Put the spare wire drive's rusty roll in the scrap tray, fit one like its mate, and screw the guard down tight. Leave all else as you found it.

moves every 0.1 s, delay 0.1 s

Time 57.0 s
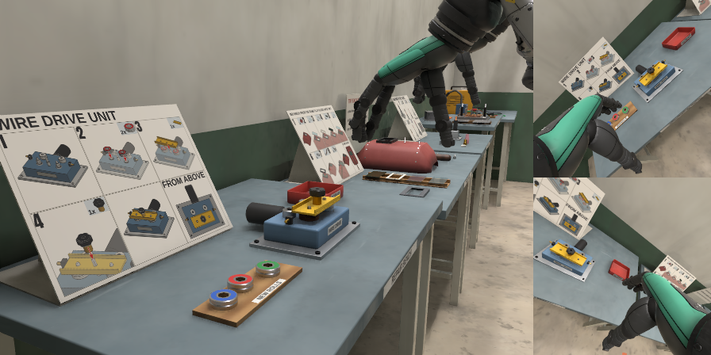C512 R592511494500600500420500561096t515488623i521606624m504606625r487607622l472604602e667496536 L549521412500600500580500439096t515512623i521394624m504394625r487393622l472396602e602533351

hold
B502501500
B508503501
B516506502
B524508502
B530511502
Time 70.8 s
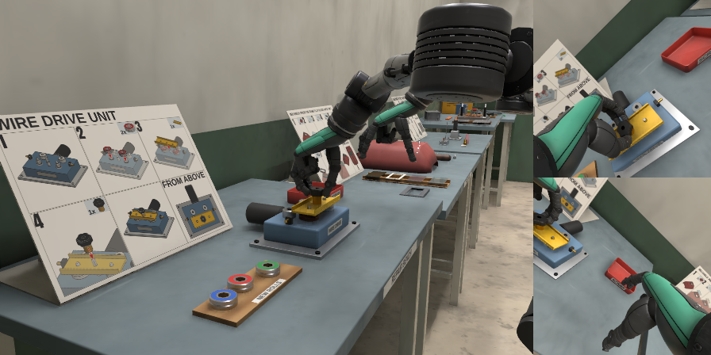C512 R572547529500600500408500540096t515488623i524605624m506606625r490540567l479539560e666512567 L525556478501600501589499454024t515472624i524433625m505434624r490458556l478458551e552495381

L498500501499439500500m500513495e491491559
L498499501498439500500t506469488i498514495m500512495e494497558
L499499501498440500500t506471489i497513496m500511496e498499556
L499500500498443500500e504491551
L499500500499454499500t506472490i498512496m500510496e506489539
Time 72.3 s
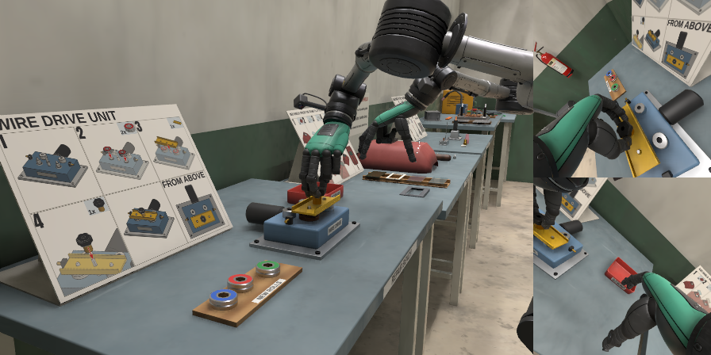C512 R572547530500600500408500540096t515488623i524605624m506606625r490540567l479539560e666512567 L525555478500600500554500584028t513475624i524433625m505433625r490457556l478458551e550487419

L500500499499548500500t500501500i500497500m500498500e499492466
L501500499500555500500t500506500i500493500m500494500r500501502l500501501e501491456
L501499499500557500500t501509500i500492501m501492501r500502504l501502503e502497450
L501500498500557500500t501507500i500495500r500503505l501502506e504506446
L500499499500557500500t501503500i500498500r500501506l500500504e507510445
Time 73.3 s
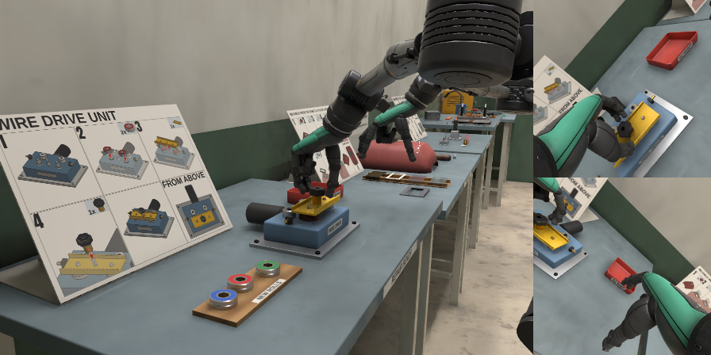C512 R572547530500600500408500540096t515488623i524605624m506606625r490540567l479539560e666512567 L525555478500600499565499424045t515483624i524423625m506423626r490459565l479460558e554490378

L498498500501542499500r500501501
L499501500501541499500l500501501
L499500500501542500500
L499500500500545500500
L500500500500548499500
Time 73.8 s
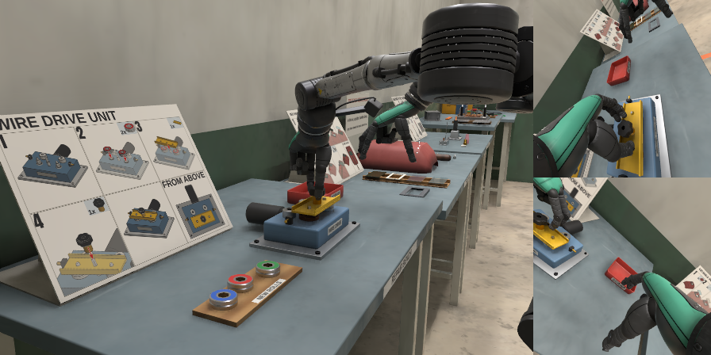C512 R572547530500600500408500540096t515488623i524605624m506606625r490540567l479539560e666511567 L525556478499600500494499400045t515483624i524423625m506423626r490460566l478461559e554496377

L501499501500552499500
L501499501500555499500e487505546
L500500501500557499500e489503554
L500500500499557499500e493503558
L501498501499557500500e498502559
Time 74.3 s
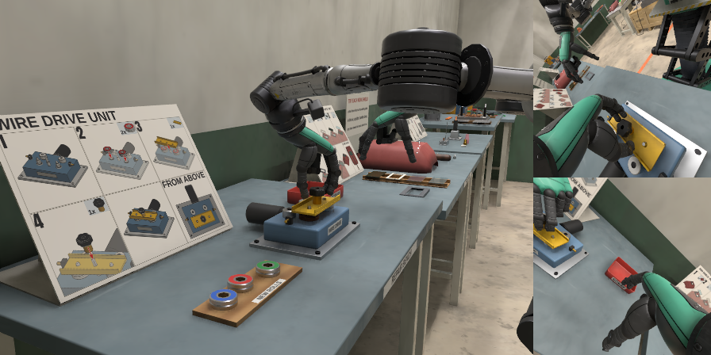C512 R572547530500600500408500540096t515488623i524605624m506606625r490540567l479539560e666513567 L525556478499600501414500448045t515483624i524423625m506423626r490460566l478461560e547500397

L501499500499554500500e502501554
L501500500499543500500e504501542
L500500500498529500500e504500527
L500498500499514500500
hold
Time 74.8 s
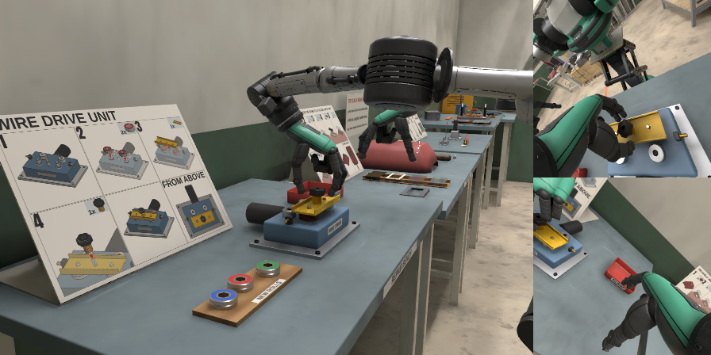C512 R572547530500600500408500540096t515488623i524605624m506606625r490540567l479539560e666512567 L525555478500600501402500521045t515483624i524423625m506423626r490460566l478461560e548500419

hold
hold
L501500500499499500500t500496500i500503500m500504499
L500500500499497500500t500491500i500509500m500510499
L500500500500494500500t500488500i500511500m500512500
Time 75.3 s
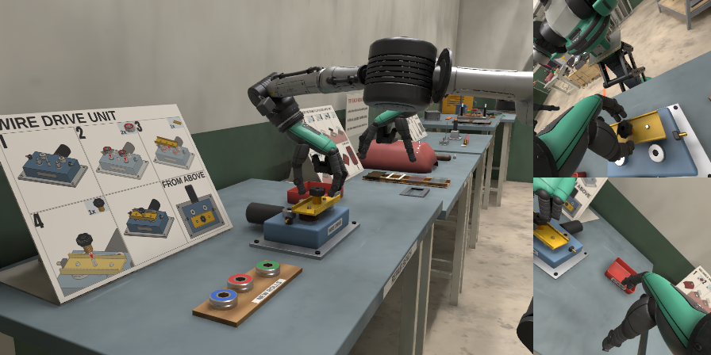C512 R572547530500600500408500540096t515488623i524605624m506606625r490540567l479539560e666512567 L525555478500600500402500521041t515481624i524425625m506425625r490460566l478461560e548500420

L500500499500489500500t500497500i500501500m500501500
L501500499500479500500t502483495i499506498m500507497r500499498l501500498
L500500499500468500500t504466486i498515495m499515493r500500497
L500499499500455500500t506456477i497522492m499521490r500500497l501499497e498497457
L501499499501446501500t506459479r500500497e501495445
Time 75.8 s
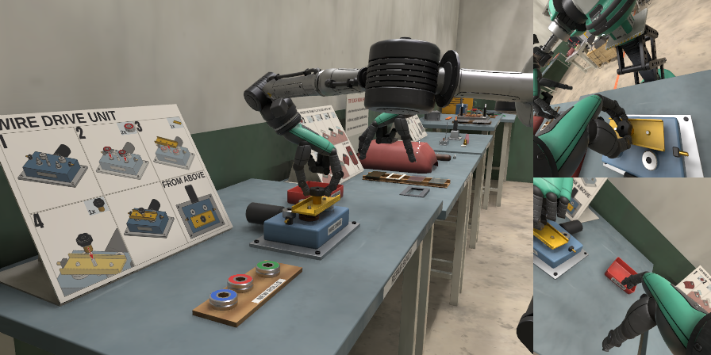C512 R572547530500600500408500540096t515488623i524605624m506606625r490540567l479539560e666512567 L525556478500600499401500483024t515472623i524432624m506432624r490460564l479461558e547501413

L501499500501441501500t506458478i497523492m499523490r500500497l501500498e505495440
L501499500501440500500r500500497l500500498e510496441
L501499501501442500500t506459479m500522491r500500497l500500498e513494448
L500499501501444500500t506461481i497521493m501519492l500500498
L500499501501449500500t505463483i497519494m501517493r500499497l500499498
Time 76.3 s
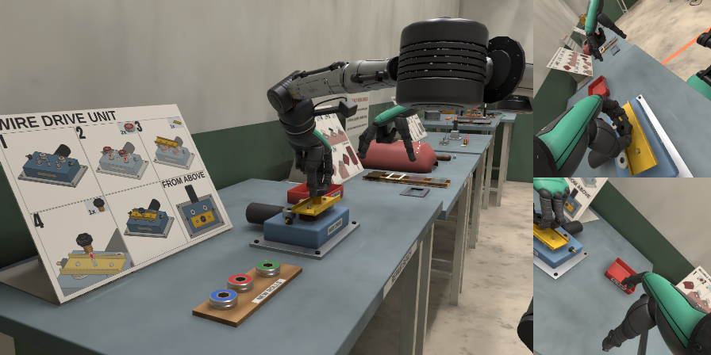C512 R572547530500600500408500540096t515488623i524605624m506606625r490540567l479539560e666512567 L525556478500600499464499407023t515471624i524433624m505434624r490460559l479460554e550498385

L500499501501455500500t504466485i497517495m500516494l500499498
Re499500500 L500500501501458500500t504468487i497516495m500515494e508490486
L500500501500459500500t503470488i497515495m500513494r499499499l500499499e504493493
L500500501500459500500t503472489i498514496m500512495l500499499e500503498
L500500501500458500500t503473490i498513496r500499499e496507505
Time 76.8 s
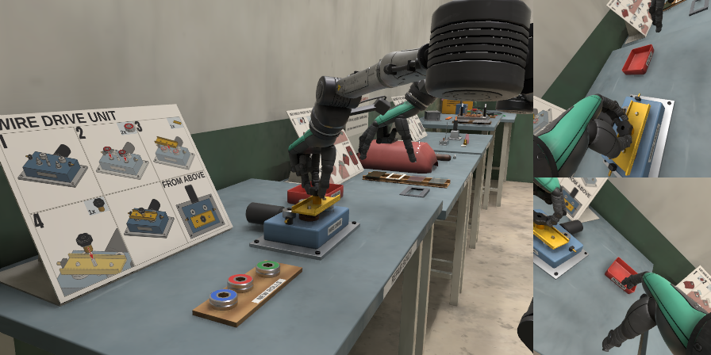C512 R572547529500600500408500540096t515488623i524605624m506606625r490540567l479539560e666512567 L525555478500600500535500406024t515472624i524433625m505434624r490459557l479459552e555494374

L499500500499453500500r500498499
L499500501499448500500t504472490i498513496
L499500501499443501500
L499500500499441501500
L499500500498440500500e490489558
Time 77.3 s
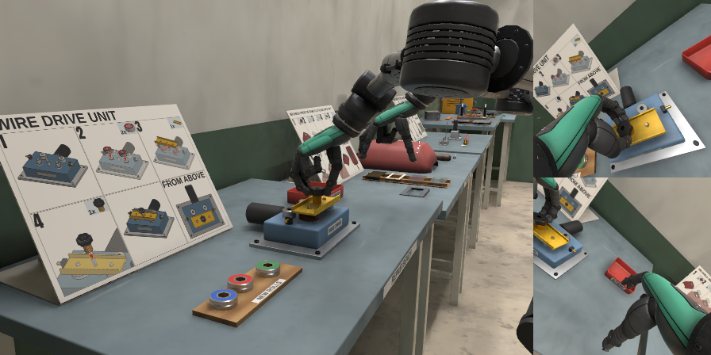C512 R573546530500600500408500540096t515488623i524605624m506606625r490540567l479539560e666513567 L525555478500600501597500477024t514472624i524434625m505434624r490457556l478458551e551494384

L499500500498439500500e493493560
L499500500498439500500e497498557
L499501500498440499500e502494554
L499500500499450499500t506471489e506486544
L500500499499464500500e506490531
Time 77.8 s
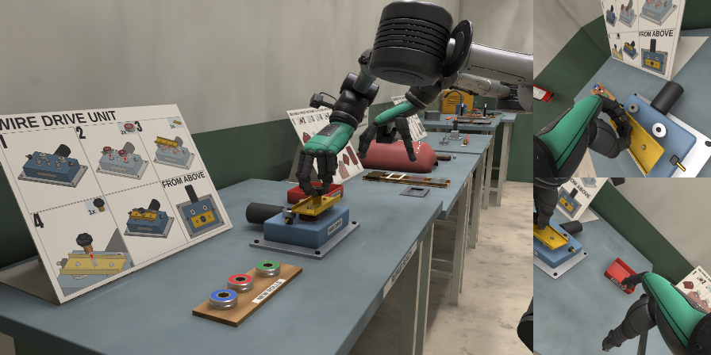C512 R573547530500600500408500540096t515488623i524605624m506606625r490540567l479539560e666512567 L525555478500600501567499574024t513472624i524434625m505434624r490457556l478458551e548490412

L500500499499479500500e504494517
Lt507470488i497513496m500513495
L500500499499498499500
hold
Lt505474490i498512496m500511496
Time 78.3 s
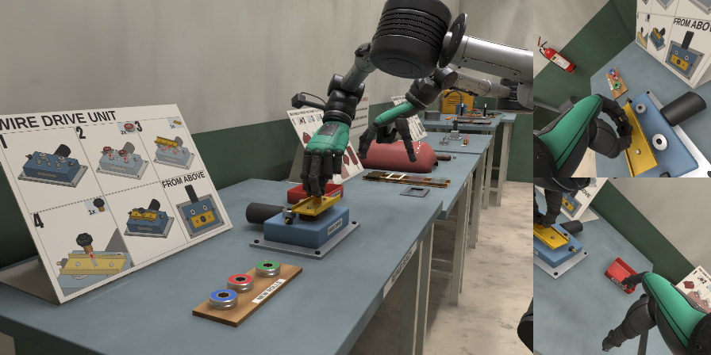C512 R573547530500600500408500540096t515488623i524605624m506606625r490540567l479539560e666512567 L525555478499600501547500589024t514472624i523434625m505434624r490457556l478458551e550487420

Lt502489497i499505498m500505498
L499500499499501499500t500501500i501500500m501500500
L499500499499507499500t500501500i500499500m500499500
L500500499500515499500t500501500i500498500m500498500
L500500499500531500500t500501500i500497500m500498500
L500500499500546500500t500504500i500495500m500495500e499492468
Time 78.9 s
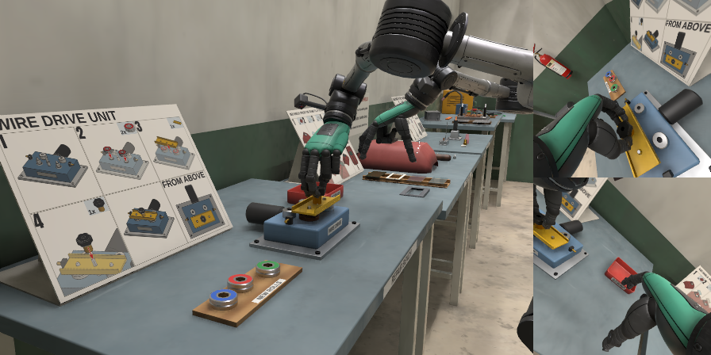C512 R572547530500600500408500540096t515488623i524605624m506606625r490540567l479539560e666512567 L525555478500600500555500583029t514476624i524432625m505432625r490457556l478458551e550487418

L500500499500555500500t500509500i500492501m500491501r500500503l501502503e500493458
L501499499500558500500t500509500i500494501m501493501r500502506l501502506e502497451
L501500499500558500500t501504500r500504505e504504446
L501500500500558500500i500499500r500502505l500500502e506511445
L500499500500558500500t500498500r500499503l500500502e509514447
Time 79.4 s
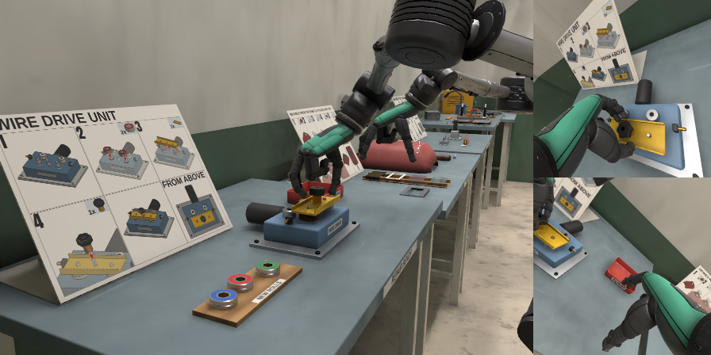C512 R572547530500600500408500540096t515488623i524605624m506606625r490540567l479539560e666512567 L525556478500600500599500514046t514485624i524424626m506424625r490458560l479460555e550485396

L501499499500558500500r500499503e510516454
Re499501500 L501500499501553500500r500500502l500501502e509516465
L499498499501547500500l500500502e507511477
L500502499501543499500r500501501e504511487
L498498501501542500500e501510493
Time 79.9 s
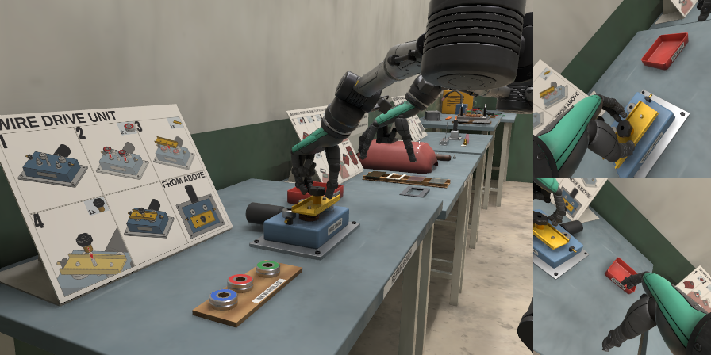C512 R573547529500600500408500540096t515488623i524605624m506606625r490540567l479539560e666512567 L526556478500600499560499420045t515483624i524424625m506423625r490459565l479461559e555492376

L499500500501542500500
L499498500501543499500
L499499500501545499500
L500500500500547499500
L500500500500551499500e487505536
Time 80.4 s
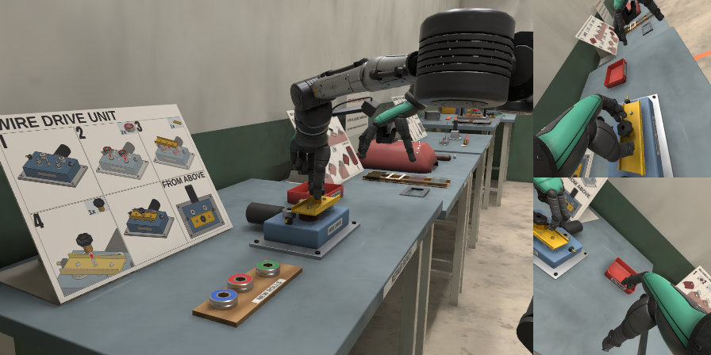C512 R572547530500600500408500540096t515488623i524605624m506606625r490540567l479539560e666512567 L525555478499600499486499401045t515483624i524424625m506423625r490460566l478461560e552497379

L501500501500555499500e487503546
L501499501500558499500e489504554
L501499501500558499500e493504558
L501499500500558500500e497503560
L500500500499556500500e502502557
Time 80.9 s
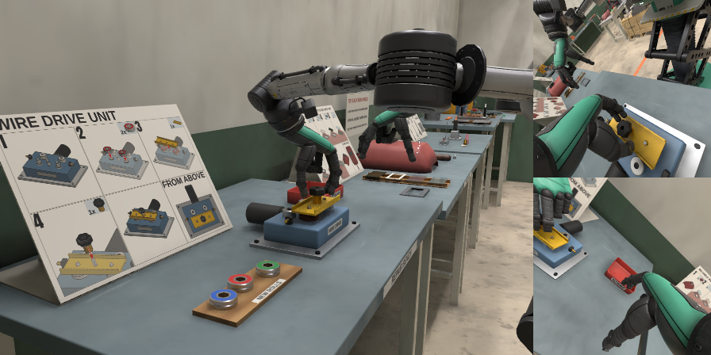C512 R572547530500600500408500540096t515488623i524605624m506606625r490540567l479539560e666512567 L525555478500600501410500457045t515483624i524424625m506423625r490460566l478461560e547500402

L501500501499546500500e504500545
L501500501498534500500
L500499500498519501500
L500500499499507501500
hold
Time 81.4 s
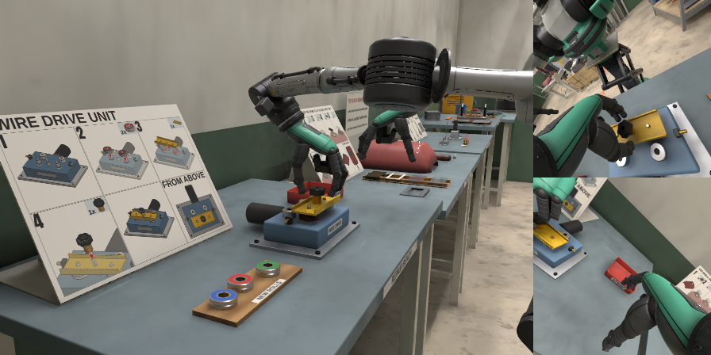C512 R572547530500600500408500540096t515488623i524605624m506606625r490540567l479539560e666512567 L525555478500600500404500527045t515483624i524424625m506423625r490460566l478461560e548500421

hold
L500499500500498500500t500498500i500503500m500503500
L500499500500496500500t500492500i500508500m500508500
L500500499500493500500t500488500i500512500m500512500
L500500499500490500500t500495500i500502500m500501500
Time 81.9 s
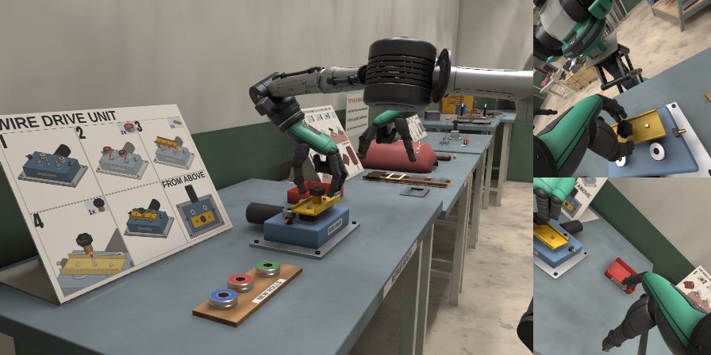C512 R572547530500600500408500540096t515488623i524605624m506606625r490540567l479539560e666512567 L525555478500600500403500525039t515480624i524427626m506427626r490460566l478461560e548500421

L500500500500480500500t501489498i499506499m500506498r500500499l500500499
L500500500500468500500t503472490i498514495m499514493r500500497l500500497e497499473
L500500499500455500500t506458479i497523491m499523489l501500497e497497458
L500499499500445500500t506457478i497523491m499522490r500500497e499496446
L500499499501440500500t507457478i497524491m499523490r500500497l501499498e504497439
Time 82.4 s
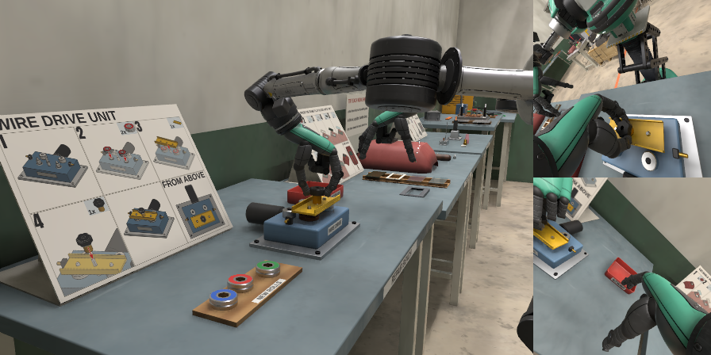C512 R572547530500600500408500540096t515488623i524605624m506606625r490540567l479539560e666512567 L525556478499600499402499479024t514472623i524433625m506433624r490460563l479460557e547500410

L500499500501439500500l500500498e509496440
L500499500501440500500t507460480i496523492m500522491r500500497l500500498e513494446
L500499500501442500500t506464484i495520493m502518493r500500497l500500498e515494452
L500499500501448501500t505469487i496518494m502514494l500499498e514492464
L500499500501454501500t504473490i497516495m502513495r500499498l500499498e511493476
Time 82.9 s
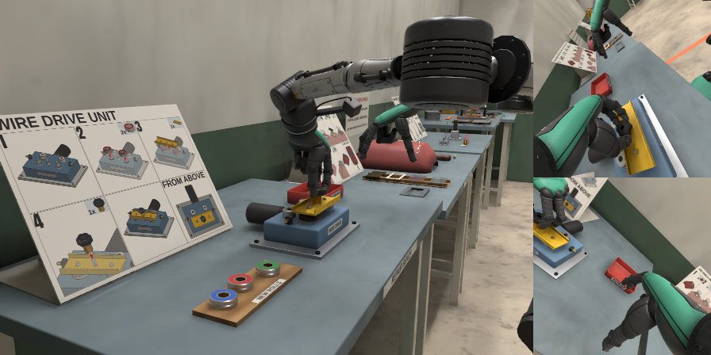C512 R572546530500600500408500540096t515488623i524605624m506606625r490540567l479539560e666512567 L525555478500600499471499404023t514471624i525433625m504434625r490460559l479460554e551497382

L500499500501457500500t503476492i497514496m501511496l500499498e509491486
L500500500501458500500t502478492m501510496r500499499e505492493
L500500500500458500500t502479493i497512496m501509496r499499499l500499499e500502498
L500499500500457500500t502480493e496508504
L500499500500453500500t503478493i497513496m500511496r500499499
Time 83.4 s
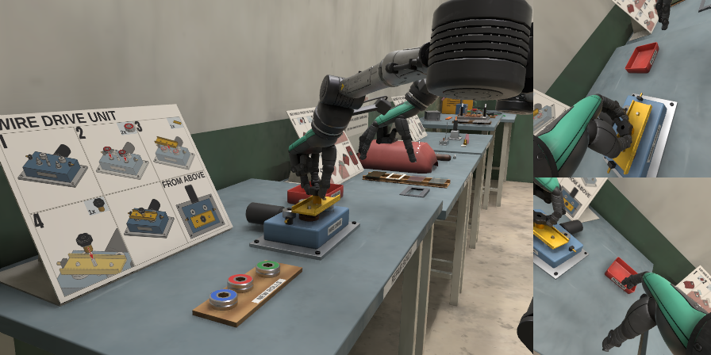C512 R573547530500600500408500540096t515488623i524605624m506606625r490540567l479539560e666512567 L525555478500600500541500409024t515472624i525433625m506434625r490459557l478459552e555495374

L500499501500449500500t503473490i497516495m500513495r500498499
L499499501499444500500t504469488i496518494m500515494
L499499500499441500500e487487551
L499499500499439500500e490488557
L499499500499439500500t504470488i497516495m499513495e493493558
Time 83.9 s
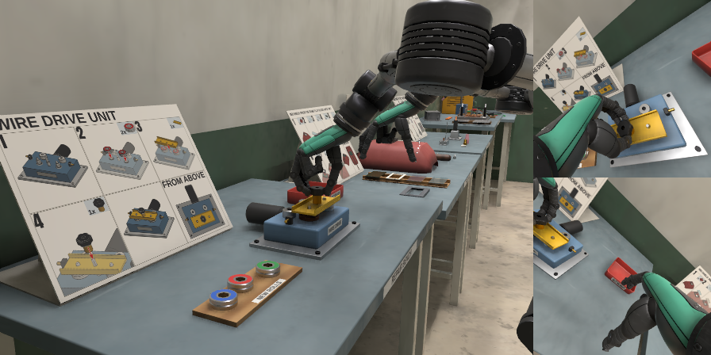C512 R572547530500600500408500540096t515488623i524605624m506606625r490540567l479539560e666512567 L525555478501600500599499486023t514472624i524434625m507434625r490457556l478458551e550493389

L499499500499439500500t504471489i497515495m499512495e496501556
L499500500499440500500t504472490i498514496m500511496e502493553
L499500499499449500500t504473490i498513496e506486544
L500499499499463500500t505474491m500510496e507487531
L499500499499479499500t505476492i497511496m500510496e504495517
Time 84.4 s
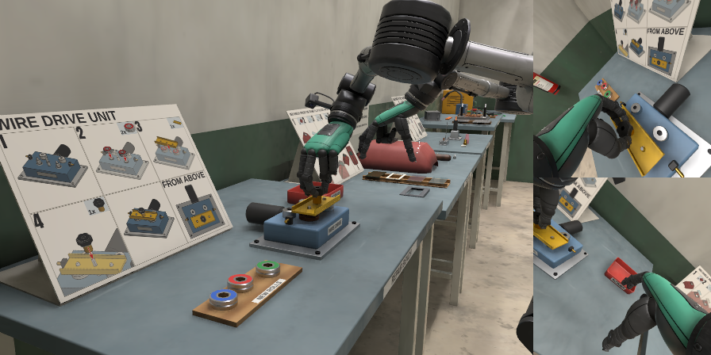C512 R572547530500600500408500540096t515488623i524605624m506606625r490540567l479539560e666512567 L525555478500600501568500574024t513473624i524435625m506434625r490457556l478458551e549488416

L499500499t505477493m500509497
L499500499500498499500
Lt505476492i498511497
Lt504479493i498509497m500508497
Lt502491498i499504499m500503499
L500500499500501499500t500501500i500500499m500499500
L500500499500507499500t500501500i500499500
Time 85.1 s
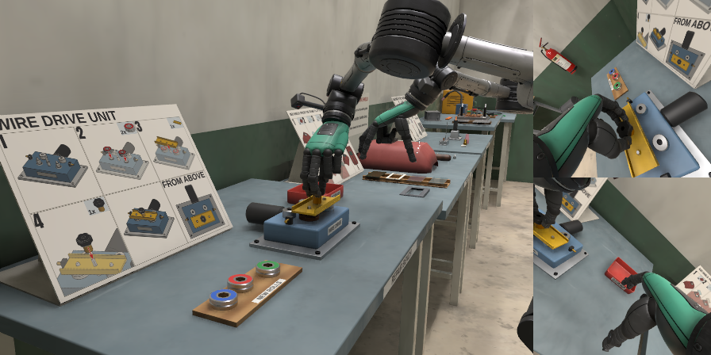C512 R572547530500600500408500540096t515488623i524605624m506606625r490540567l479539560e666512567 L525555478500600500546500589025t513474624i524434625m506434625r490457556l478458551e550487420

L500500499500515499500t500501500i500498500m500498500
L500500500500531500500t500501500i500498500m500498500
L500500500500546500500t500504500i500496500m500495500e499492467
L500500499500555500500t501509500i500491501m500492500r500500503l500500503e500492456
L501499499501557500500t501507500i500493501r500501504l501502505e502497449
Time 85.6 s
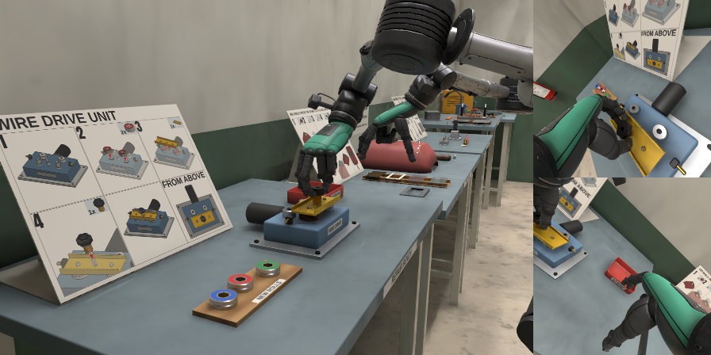C512 R572547530500600500408500540096t515488623i524605624m506606625r490540567l479539560e666512567 L525555478500600500579500562032t513478624i524431625m506431625r490457556l478458551e550485412

L501499499501558499500t501503500m500496500r500502507l501503504e504503445
L501501499500558499500i500499500r500501504l501502504e506511445
L500498500501558500500r500500503l500501504e510513447
L501501499501557500500i500499500r500500502l500500503e510519454
L500500500501553500500r500500502e509517465
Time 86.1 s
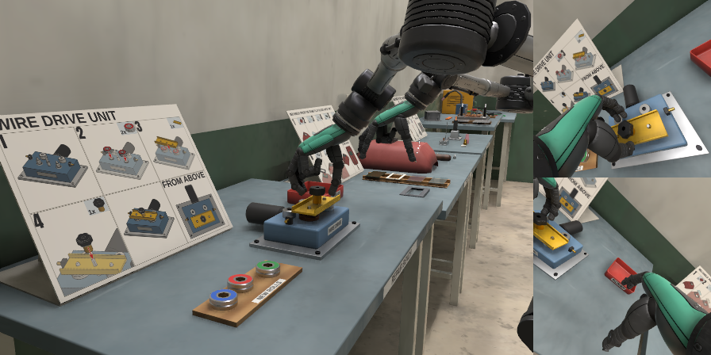C512 R572547530500600500408500540096t515488623i524605624m506606625r490540567l479539560e666512567 L525555478500600499593499464045t515484624i524424626m506424625r490459563l479461558e552487385

L499497500501547500500
L500501499501544500500r500501501
L499499501502542500500r500501501
L498499501501541499500
L499499500501542499500
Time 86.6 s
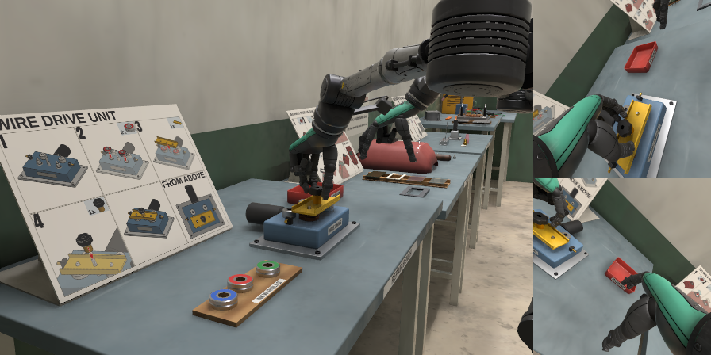C512 R572547530500600500408500540096t515488623i524605624m506606625r490540567l479539560e666511567 L525555478499600499533499406045t515484624i524423626m506424625r490459565l479461559e555494375

L500499500501545499500
L500500501501547499500
L500499501500551499500
L500500501500555499500e486505547
L500499501500557499500e488502555
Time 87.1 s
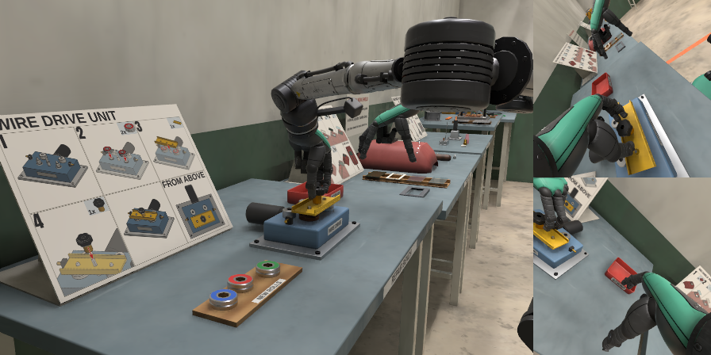C512 R572547530500600500408500540096t515488623i524605624m506606625r490540567l479539560e666511567 L525555478499600499453499412045t515484624i524423626m506424625r490460566l479461559e550499385

L500499501500557500500e492503558
L501498501500557500500e497502559
L501500500499556500500e501501557
L501500500499547500500e503501545
L500499501499534500500e504500531
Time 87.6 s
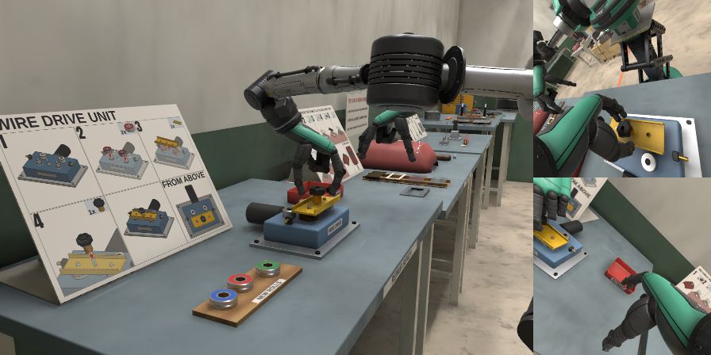C512 R572547530500600500408500540096t515488623i524605624m506606625r490540567l479539560e666512567 L525555478500600501400500494045t515484624i524423626m506424625r490460566l479461559e547500413

L500498500499518500500
L500500499
L500501499499501501500
hold
Lt500498500i500503500m500502500
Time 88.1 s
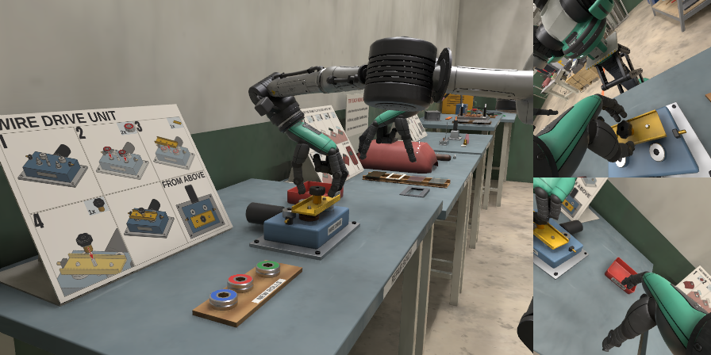C512 R572547530500600500408500540096t515488623i524605624m506606625r490540567l479539560e666512567 L525555478500600500403500526045t515484624i524423626m506424625r490460566l479461559e548500421

L500499500500499500500t500492500i500509500m500508500
L501499500500497500500t500488500i500512500m500512500
L501499500500494500500t500489500i500506500m500507500
L500500500500490500500t500496500i500505500m500505500
L500500500500480500500t502486496i499509497m500507497r500500499
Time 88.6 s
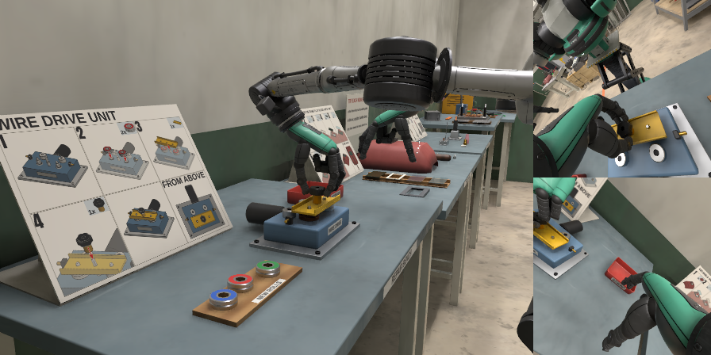C512 R572547530500600500408500540096t515488623i524605624m506606625r490540567l479539560e666512567 L525555478500600500402500522028t514475625i524433626m506432626r490460566l479461559e548500420

L500500500500469500500t504469488i497518494m500516493r500500497l500500498
L500500499500456500500t506459481i496522491m499520490l501500497e497498459
L500499499500446500500t505461482i497521492r500500497e500495447
L500499500501441500500i497522492m499521491r500500497l501499498e504495440
L500499500501440500500t505464484m500520491l501500498e509496440
